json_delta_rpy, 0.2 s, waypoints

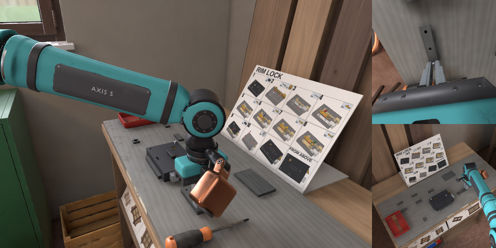R 698 -258 53, 0 0 -100, 100 3 0, 8. Camera 464 -708 478, 37 84 -41, 92 -40 0

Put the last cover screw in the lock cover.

{"arm": {"position": {"x": 0.0, "y": -0.1, "z": 4.0}, "rotation": {"roll": 0.0, "pitch": 0.1, "yaw": 0.0}, "grip": 0.07}}
